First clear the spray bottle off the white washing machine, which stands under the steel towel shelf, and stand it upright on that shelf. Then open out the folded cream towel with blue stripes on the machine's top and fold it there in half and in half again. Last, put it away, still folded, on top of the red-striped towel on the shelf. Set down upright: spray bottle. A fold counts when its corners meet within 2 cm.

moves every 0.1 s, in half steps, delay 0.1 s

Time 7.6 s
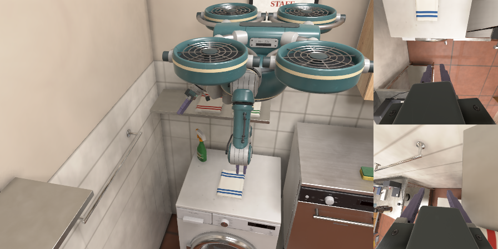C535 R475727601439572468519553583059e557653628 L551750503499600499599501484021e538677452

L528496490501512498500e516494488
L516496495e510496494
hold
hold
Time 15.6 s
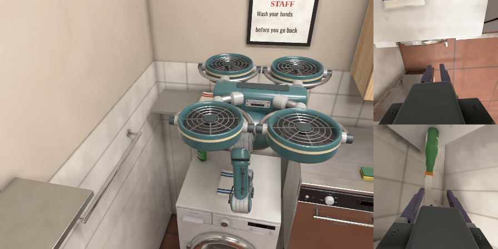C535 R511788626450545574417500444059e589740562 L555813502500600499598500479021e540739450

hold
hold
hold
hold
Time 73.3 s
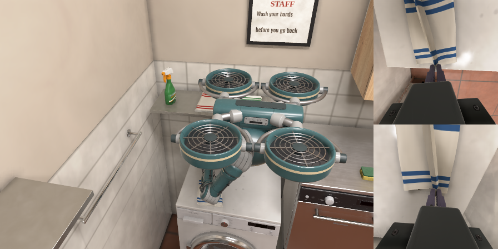C535 R508838589501600500400501509004e559768572 L511830541501600501599499490005e512760486

R490510501 L464542503
R488510500499500502500 L473530503502500501523
R484508500501500507500 L482520504
R480506503502500513500 L487512502
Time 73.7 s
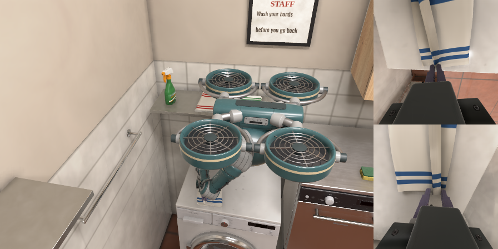C535 R506840590500600500400500509028e558768573 L505838541500600500600500490005e511760489

R471504503502500517500 L490508501
R460502503501500519500 L487508502
R454496505502500517500 L483508502502500505500
R461492504501500514500e489498496 L480508503502500513500
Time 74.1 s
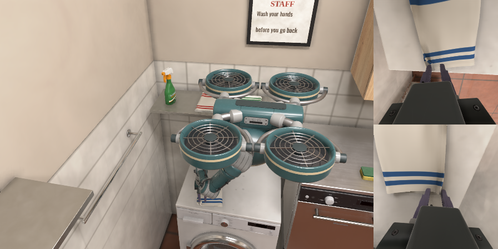C535 R501841590490600501401490509028e558768573 L503839541500600500600500490027e511759490

R503488499500500500500 L470506504502500517500
R550484496499500486494 L461502504501500519500
R578484495498500478500 L454496505502500517500
R577488492497500476500 L464492503502500513500
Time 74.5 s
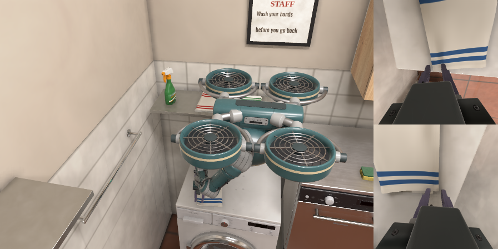C535 R500839590489599501401489509028e559768572 L497841542490599502599510490028e511759491

R551494494 L503488499500500500500
L549484495499500486494
R504500500499500497500 L577484492496500477500
L578488490496500477500
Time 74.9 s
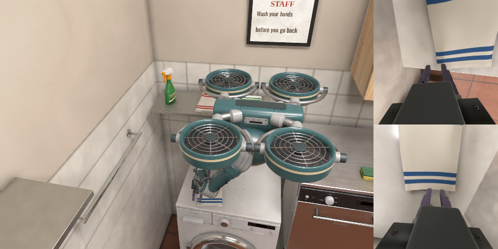C535 R511837589500600500400500509022e563768571 L499838542491600502599509490028e511760489

L551492494497500485500
hold
hold
hold
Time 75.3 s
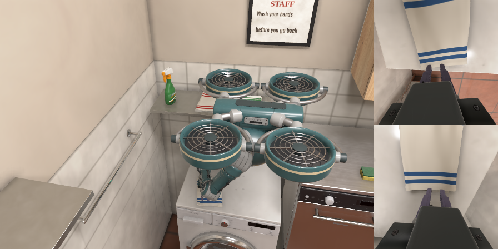C535 R511837589500600500400500509022e563768571 L507836541500600500600500490022e513760488

hold
hold
R486508497500498500500 L488510505501498498500
R470516493500496500500 L476520507501496498500
R460524490500494500500 L472528505500496500500
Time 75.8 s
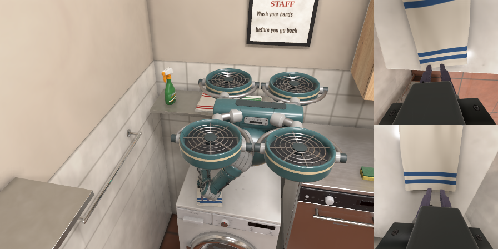C535 R510838589501600499400501509022e560768572 L506838541501600500600499491022e512760489

R463530489 L479530505500496500500
R476532494 L487530502
R488526498 L495524502
R497520501 L500520500
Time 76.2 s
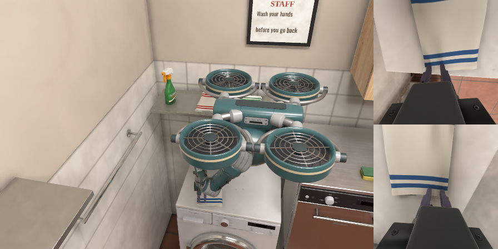C535 R504843587501600499400501506022e554767573 L502843542501600500600499493022e513760493

R500514500501498503497 L502514501
R500508500 L500508500501500503497
R503506499500500500500
L501504498500500500500
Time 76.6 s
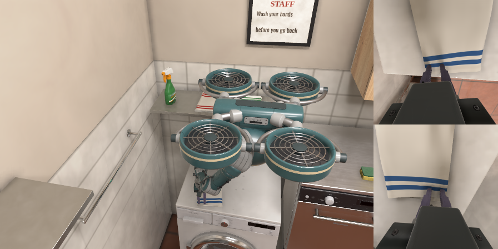C535 R503846587500600500400500506020e554767574 L502845542500600501600500493022e514760494

R503506499500500500490 L501504498500500500490
R503506499500500500490
hold
hold
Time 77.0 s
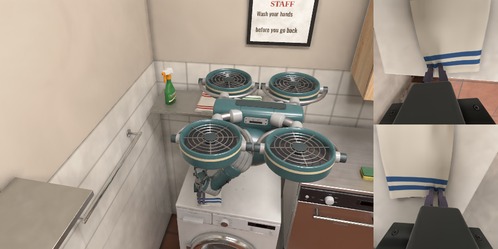C535 R503846587500600500400500506010e553767574 L502845543499600501600501493013e514760494

R505508498500500500495 L502504496499500497494
R505508498500500500495 L502504496499500497494
hold
hold
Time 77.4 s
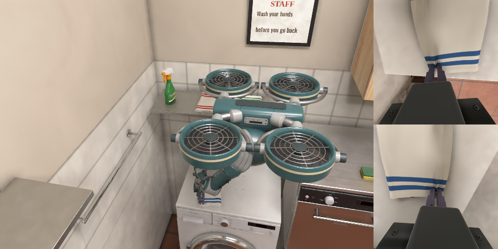C535 R502846587499600500400499506005e554767574 L502845543500600501600500493008e514760494

hold
R508508498499500497490
hold
hold
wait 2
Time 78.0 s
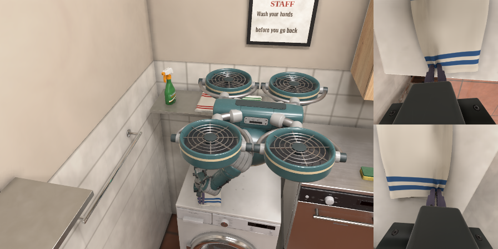C535 R502845587500600500400500506004e553767574 L502845543500600501600500493008e514760494

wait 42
R512496495
R516484491499502497500
R521466486500504500500e524502477
R524452486500504500500e531502472
R533448482500504500500
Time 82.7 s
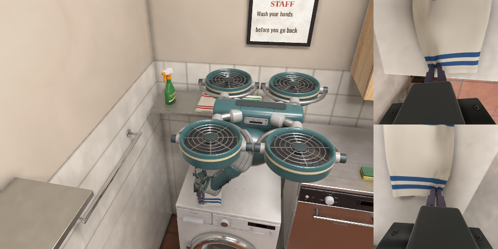C535 R505841585500600500400500508004e558767570 L502845543500600501600500493008e514760494

R539450478
R546454475
R548458474
R542466477e543498496
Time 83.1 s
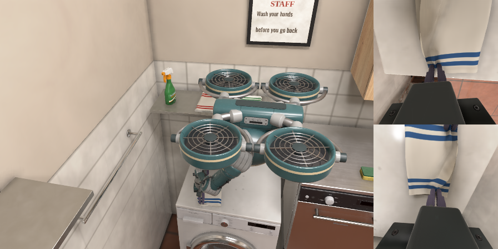C535 R513831581499600500400499509004e568767565 L502845543500600501600500493008e514760494

R532476483e532498504
R518486492
hold
hold
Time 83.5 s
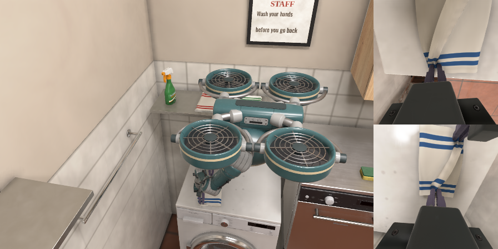C535 R518826578500600500400500509004e572767565 L502845543500600501600500493008e514760494

hold
R514498496
R525498496
R521504500
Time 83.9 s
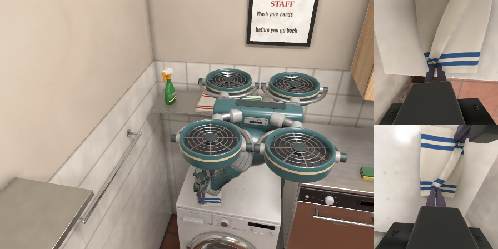C535 R520826578500600500400500509004e573767565 L502845543500600501600500493008e514760494

R501514510
R474524522
R454532530
R449538531
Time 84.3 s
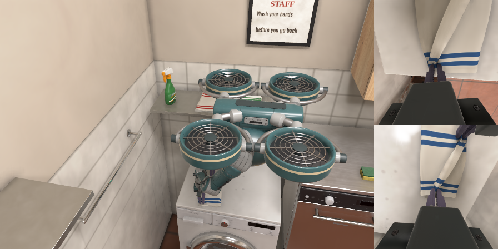C535 R517830581500600500400500509004e570767568 L502845543500600501600500493008e514760494

R455542528
R463544525
R471544523
R486540517
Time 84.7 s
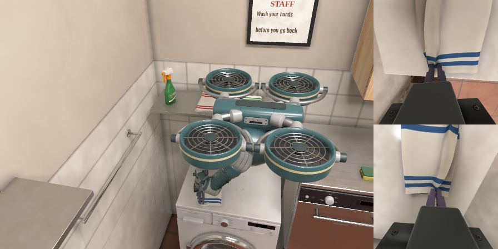C535 R509838586500600500400500509004e563768572 L502845543500600501600500493008e514760494

R499534511
R504526505
R504518505500500500510
R504512502500500500508
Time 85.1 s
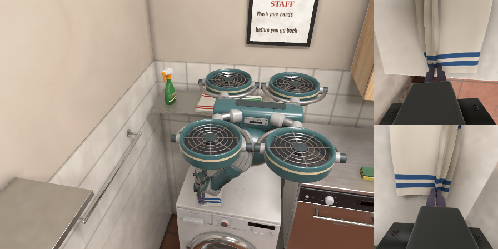C535 R509844588500600500400500509004e560768574 L502845543500600501600500493008e514760494

R502506501500500500519
hold
R504504502
hold
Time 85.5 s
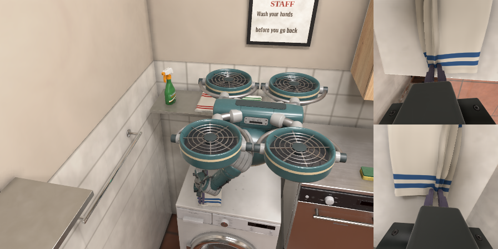C535 R508845588500600499400500509011e560768575 L502845543500600501600500493008e514760494

hold
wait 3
R503502499
R503496499
R504488500
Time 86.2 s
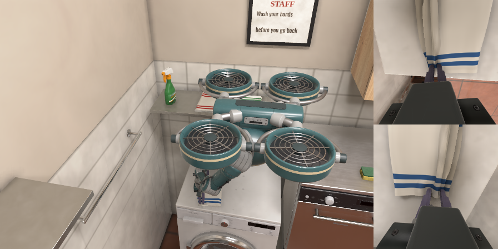C535 R509845588500600499400500509022e560768575 L502845543500600501600500493008e514760494

R509474500
R516462500
R519462499e521500486
R519470499
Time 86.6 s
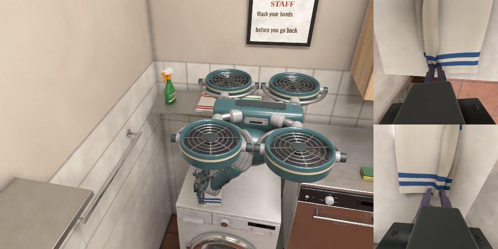C535 R510840588500600500400500509023e563768574 L502845543500600501600500493008e514760494

R512484500
hold
hold
hold
L503504495499498502504
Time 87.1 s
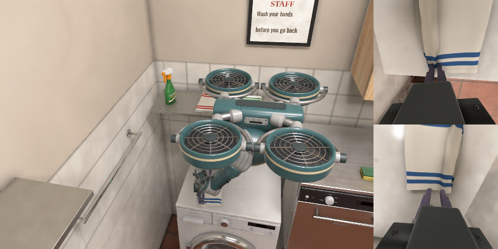C535 R512836588500600500400500509023e565768572 L502845543500600501600500493008e514760494

hold
L502504496498500499513
L502504496
hold
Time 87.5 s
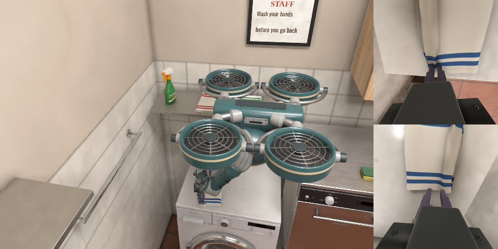C535 R512836588500600500400500509023e565768573 L502845543500600501600500493009e514760494

hold
hold
L502502496
L502498496
L502490496
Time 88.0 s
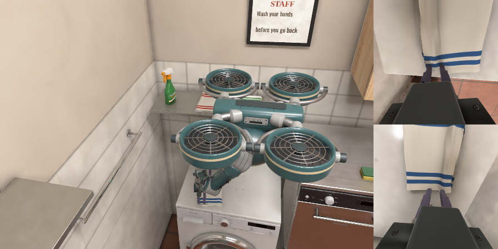C535 R512836588500600500400500509023e565768573 L502845543500600501600500493021e514760494

L508478498
L520464497
L530460496
L531466494
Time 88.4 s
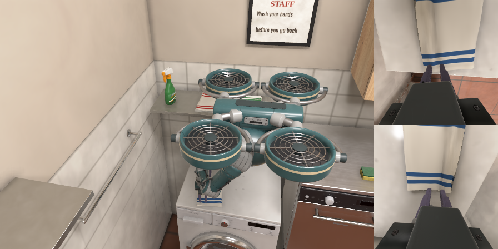C535 R513836588500600499400500509023e565768573 L505839542500600501600500493021e513760490

L520478497
L510490499
L503498499500500500500
hold
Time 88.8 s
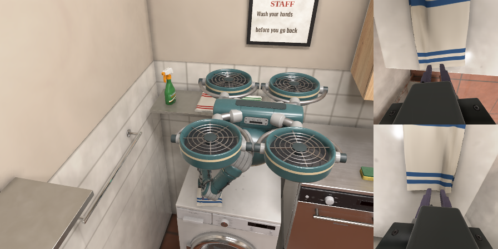C535 R512836588500600500400500509023e565768573 L508836541500600500600500493021e513761488

hold
R486508497500500500509 L485508503500502500500
R470518493 L469518506500506500500
R466526491 L467526507
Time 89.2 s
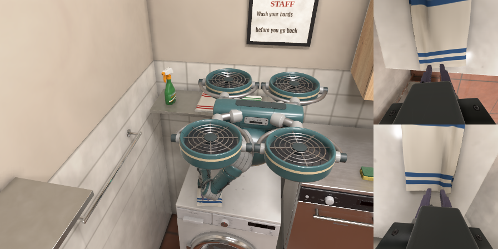C535 R510838588500600500400500509023e562768573 L505838542500600500600500492021e513760489

R476528494 L477530504500504500500
R489530496 L492530502
R494526499 L497528501
R500522500 L500522500
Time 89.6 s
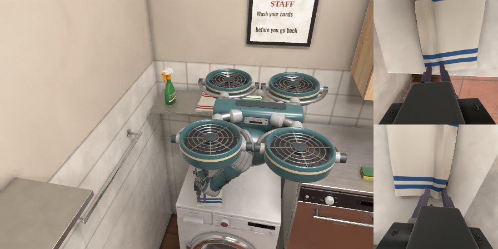C535 R507843587500600499400500509032e558768573 L502843543500600500599500490021e513760493

R502516501 L500516500
L500510500
hold
hold
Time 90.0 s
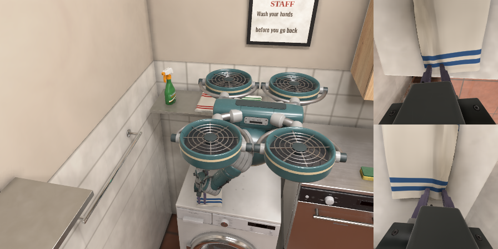C535 R506845587500600499400500509032e558768574 L502845543500600500599500490021e514760494

R503506499501500498490 L501502498500500500490
R503506499501500498490 L501502498500500500490
R502504501501500498490 L501504498500500500490
hold
hold
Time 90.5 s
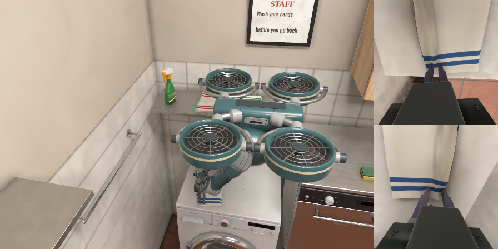C535 R506845587500600500400500509029e557768574 L502845543500600501599500490012e514760494

R504506500500500500490
R505506498500500500496
hold
hold
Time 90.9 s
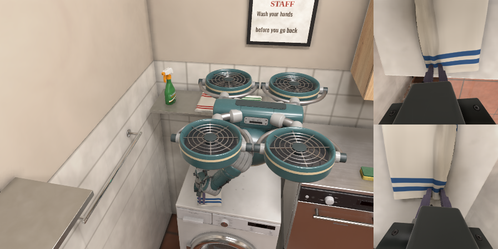C535 R506845587499600500400499509022e557768574 L502845543500600501599500490012e514760494

hold
R506504501499500497491 L504504497500500500494
R504504500499500497491 L504504497500500500494
R504506500501502498491 L504504497500500500494
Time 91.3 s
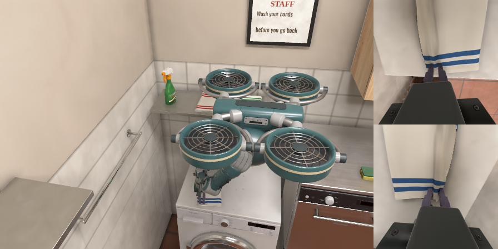C535 R506845587500600499400500509018e557768574 L502845543500600501599500490012e514760494

hold
R507504499500500500494
R507504499498500499495 L502504496
R507506499499500497495
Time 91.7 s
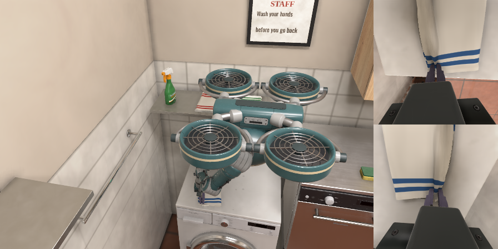C535 R506845587499600500400499509011e557768574 L502845543500600501599500490004e514760494

R504506500501500498495
hold
hold
hold
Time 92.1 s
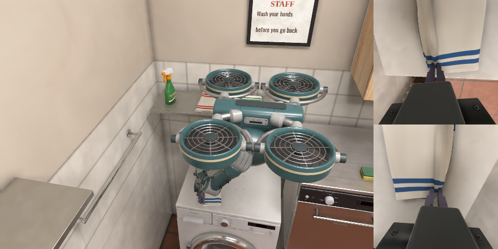C535 R506845587500600500400500509009e557768574 L502845543500600501599500490004e514760494

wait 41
R505504498499500497510
R505504498499500497509
hold
R504506500500500500500
hold
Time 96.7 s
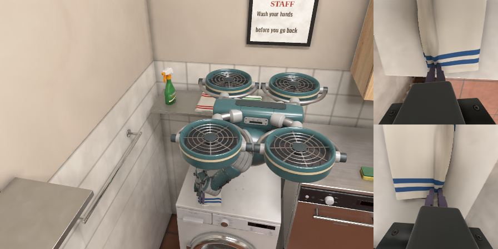C535 R506845587500600499400500509013e557768574 L502845543500600501599500490004e514760494

hold
R504504500501500498513
hold
hold
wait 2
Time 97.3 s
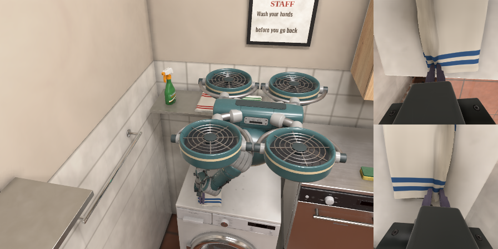C535 R506845587500600500400500509025e557768574 L502845543500600501599500490004e514760494

hold
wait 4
R503502499
R503498499
R503498499
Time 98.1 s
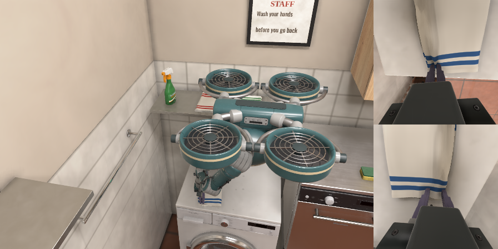C535 R506845587500600500400500509030e557768574 L502845543500600501599500490004e514760494

hold
R503500499
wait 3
R500502500500500500490
R500502500500500500490
R500500500500500500490
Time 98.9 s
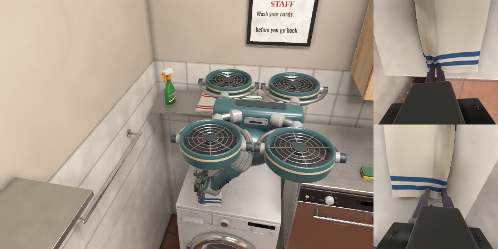C535 R506845587500600500400500509027e558768574 L502845543500600501599500490004e514760494

R503500499500500500490
hold
hold
R500502500500500500496
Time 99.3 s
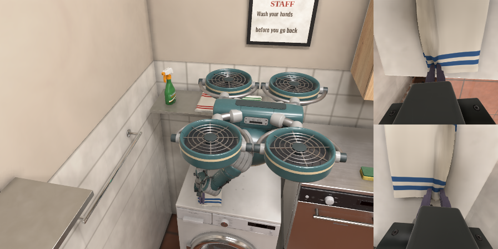C535 R507845587500600500400500509017e558768574 L502845543500600501599500490004e514760494

hold
R500500500500500500492
R500500500500500500492
R500502500500500500495
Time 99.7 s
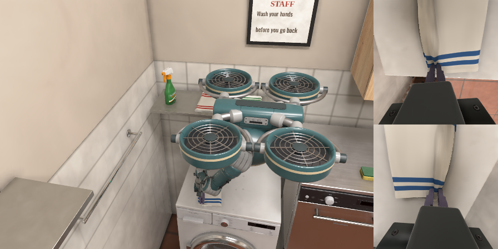C535 R506845587500600500400500509010e558768574 L502845543500600501599500490004e514760494

R500502500500500500495
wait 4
R502500501500500500510
R502500501500500500508
hold
hold
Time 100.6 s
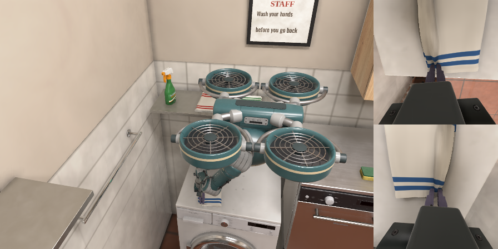C535 R506845587500600500400500509009e558768574 L502845543500600501599500490004e514760494

R501502498
R501502498500500500497
R501502498500500500492
hold
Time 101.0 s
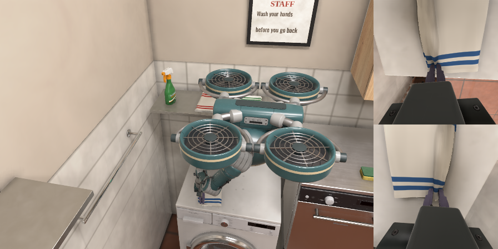C535 R506845587500600500400500509010e558768574 L502845543500600501599500490004e514760494

R502500501500500500506
hold
R502498501
R500492500
R500490500
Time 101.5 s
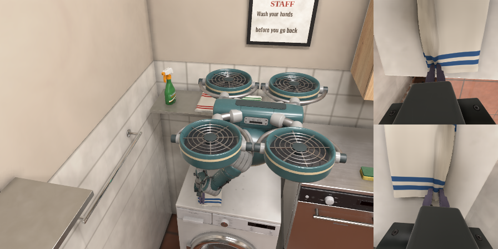C535 R507844587500600500400500509016e558768574 L502845543500600501599500490004e514760494

hold
R501498498
hold
hold
hold
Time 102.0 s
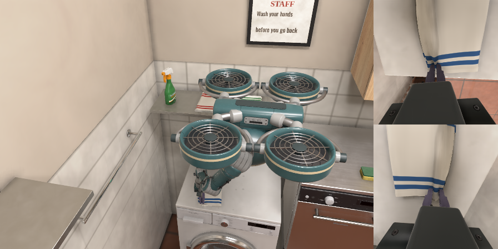C535 R507843587500600500400500509016e558768574 L502845543500600501599500490004e514760494

R500500500500500500492
R500500500500500500492
R500500500500500500492
R500500500500500500494
R500500500500500500495
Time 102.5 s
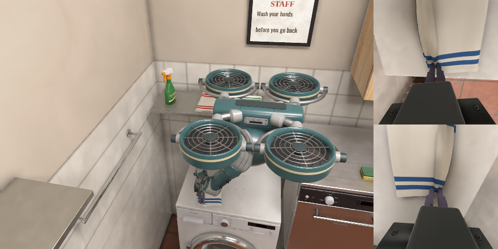C535 R506843587500600500400500509010e558768574 L502845543500600501599500490004e514760494

R502500501500500500495
R502500501500500500495
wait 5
R500506500
R500512500500500500511
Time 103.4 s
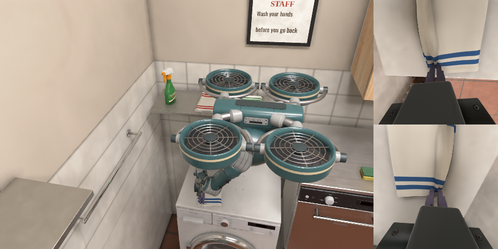C535 R507843587500600500400500509008e559768574 L502845543500600501599500490004e514760494

R500514500
R501514498500500500526
hold
R503506499
